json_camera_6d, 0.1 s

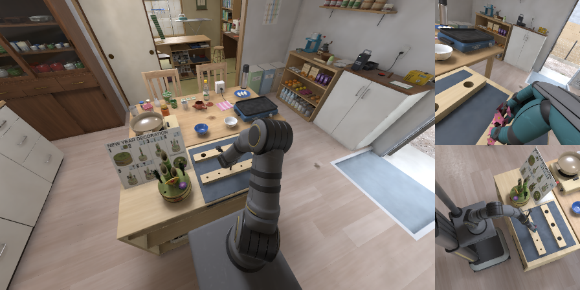R 90 77 861, -20 30 93, 90 -32 30, 17, tips 13 21 105, 18 52 106, 3 49 106. Base. Camera 848, 0 -68 -73
{"arm": {"position": [0.090, 0.077, 0.861], "rotation": [-0.388, -0.899, 0.203, 0.899, -0.321, 0.296], "gripper": 0.017, "thumb": [0.013, 0.021, 0.105], "index": [0.018, 0.052, 0.106], "middle": [0.003, 0.049, 0.106]}, "base": [0.000, 0.000, 0.000]}

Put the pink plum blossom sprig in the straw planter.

{"arm": {"position": [0.090, 0.076, 0.860], "rotation": [-0.388, -0.899, 0.203, 0.899, -0.321, 0.297], "gripper": 0.001, "thumb": [0.013, 0.028, 0.103], "index": [0.018, 0.046, 0.104], "middle": [0.003, 0.049, 0.105]}, "base": [0.000, 0.000, 0.000]}
